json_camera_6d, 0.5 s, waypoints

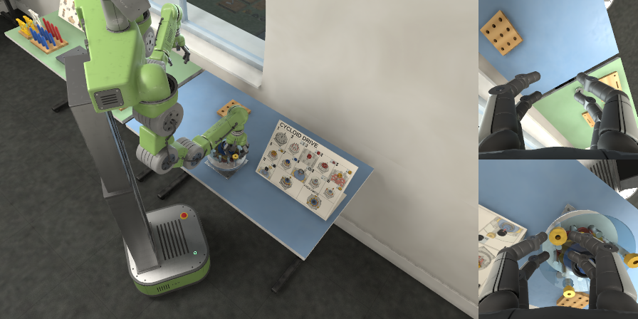R -15 -30 1715, -3 62 78, -99 -14 7, 32, tips 18 -24 147, 18 24 147, -18 24 147, -18 -23 147. L -310 -498 1811, -3 62 78, -96 20 -20, 56, tips 19 36 146, 18 -36 146, -18 -36 146, -18 36 146. Base. Camera 1462, 4 -62 -78
{"right": {"position": [-0.015, -0.030, 1.715], "rotation": [-0.153, 0.769, -0.621, -0.988, -0.139, 0.071], "gripper": 0.032, "thumb": [0.018, -0.024, 0.147], "index": [0.018, 0.024, 0.147], "middle": [-0.018, 0.024, 0.147], "ring": [-0.018, -0.023, 0.147]}, "left": {"position": [-0.310, -0.498, 1.811], "rotation": [0.278, 0.756, -0.592, -0.960, 0.199, -0.197], "gripper": 0.056, "thumb": [0.019, 0.036, 0.146], "index": [0.018, -0.036, 0.146], "middle": [-0.018, -0.036, 0.146], "ring": [-0.018, 0.036, 0.146]}, "base": [0.000, 0.000, 0.000]}

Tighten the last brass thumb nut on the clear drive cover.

{"right": {"position": [-0.035, -0.023, 1.709], "rotation": [0.862, 0.418, -0.286, -0.505, 0.661, -0.555], "gripper": 0.032, "thumb": [0.018, -0.025, 0.147], "index": [0.018, 0.024, 0.147], "middle": [-0.018, 0.024, 0.146], "ring": [-0.018, -0.024, 0.147]}, "left": {"position": [-0.310, -0.498, 1.811], "rotation": [0.278, 0.757, -0.592, -0.960, 0.199, -0.196], "gripper": 0.056, "thumb": [0.019, 0.036, 0.146], "index": [0.018, -0.036, 0.146], "middle": [-0.018, -0.036, 0.146], "ring": [-0.018, 0.036, 0.146]}, "base": [0.000, 0.000, 0.000]}
